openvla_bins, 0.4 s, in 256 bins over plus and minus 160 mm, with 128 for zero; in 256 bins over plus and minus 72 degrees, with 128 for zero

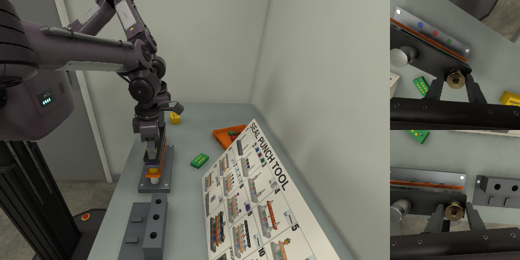R -136 64 617, -3 85 53, 20 53 -83, 40. L -140 -36 772, -4 85 53, -43 -49 75, 40. Base. Camera 1401, 3 -85 -53

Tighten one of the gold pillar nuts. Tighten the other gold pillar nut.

128 127 128 131 59 85 92 128 127 128 131 59 84 92 128 128 128
